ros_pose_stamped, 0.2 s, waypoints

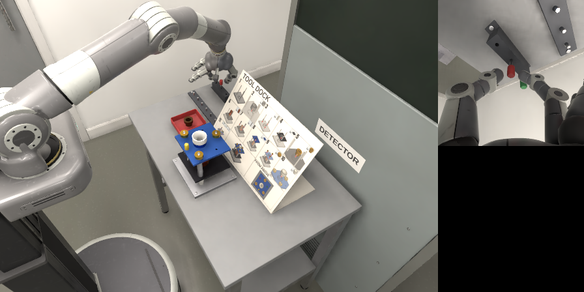R 766 366 915, 19 23 -95, -78 63 0, 26, tips 0 -26 176, 30 125 157, 0 23 178, -30 125 157. Base. Camera 211 -651 1792, 31 58 -75, 88 -48 -1
pose: {position: {x: 0.7656, y: 0.3662, z: 0.9146}, orientation: {x: -0.426, y: 0.892, z: 0.064, w: 0.138}}
gripper: {position: 0.0258}
thumb: {thumb_x: 0.0000, thumb_y: -0.0257, thumb_z: 0.1762}
index: {index_x: 0.0303, index_y: 0.1246, index_z: 0.1568}
middle: {middle_x: 0.0000, middle_y: 0.0234, middle_z: 0.1780}
ring: {ring_x: -0.0303, ring_y: 0.1249, ring_z: 0.1566}
base: {forward: 0.0000, left: 0.0000, turn_left: 0.000}

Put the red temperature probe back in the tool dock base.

pose: {position: {x: 0.7657, y: 0.3664, z: 0.9085}, orientation: {x: -0.426, y: 0.891, z: 0.068, w: 0.141}}
thumb: {thumb_x: 0.0000, thumb_y: -0.0256, thumb_z: 0.1762}
index: {index_x: 0.0303, index_y: 0.1247, index_z: 0.1567}
middle: {middle_x: 0.0000, middle_y: 0.0228, middle_z: 0.1780}
base: {forward: -0.0001, left: 0.0000, turn_left: 0.000}
